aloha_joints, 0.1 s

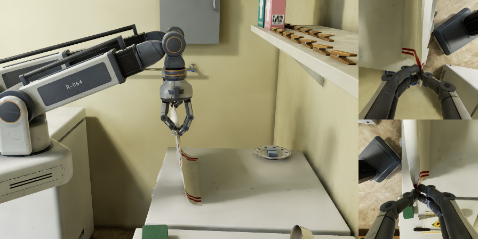R joints 38 111 37 0 -108 0, 395 -441 229, 3 -2 -100, 79 -62 4, 0, tips 0 -7 146, 12 7 147, -12 6 147. L joints -32 104 251 0 -104 -5, 600 -180 226, -1 0 -100, -79 61 1, 0, tips 0 6 147, 12 -7 148, -12 -6 147. Torso joints 653. Camera -296 -1256 575, 62 73 -28, 76 -65 -1
[-0.565, 1.810, 0.251, 0.004, -1.817, -0.094, 0.00, 0.000, 0.006, 0.147, 0.012, -0.007, 0.148, -0.012, -0.006, 0.147, 0.666, 1.933, 0.037, 0.002, -1.890, -0.001, 0.00, 0.000, -0.007, 0.146, 0.012, 0.007, 0.147, -0.012, 0.006, 0.147, 0.653]

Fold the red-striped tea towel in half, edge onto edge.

[-0.556, 1.858, 0.258, 0.003, -1.868, -0.103, 0.00, 0.000, -0.003, 0.143, 0.012, 0.001, 0.144, -0.012, 0.001, 0.144, 0.655, 2.010, 0.036, 0.005, -1.920, 0.012, 0.00, 0.000, 0.003, 0.142, 0.012, 0.000, 0.145, -0.012, -0.001, 0.144, 0.652]
